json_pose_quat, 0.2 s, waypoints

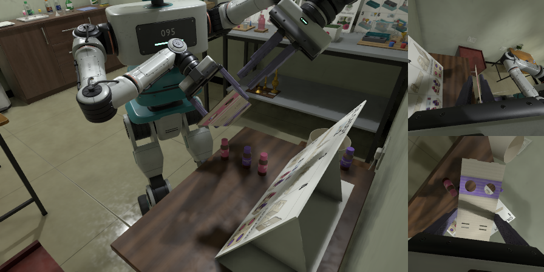R 426 80 180, 78 33 -54, 13 76 64, 111. L 574 39 346, -14 -75 -64, -78 -32 54, 21. Camera 1035 -266 582, -75 32 -58, 42 91 -5
{"right": {"position": [0.426, 0.080, 0.180], "rotation": [0.386, 0.204, 0.854, 0.283], "gripper": 0.111}, "left": {"position": [0.574, 0.039, 0.346], "rotation": [0.403, 0.803, -0.421, 0.126], "gripper": 0.021}}

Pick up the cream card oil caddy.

{"right": {"position": [0.425, 0.080, 0.179], "rotation": [0.386, 0.203, 0.854, 0.283], "gripper": 0.101}, "left": {"position": [0.568, 0.014, 0.326], "rotation": [0.403, 0.801, -0.423, 0.130]}}
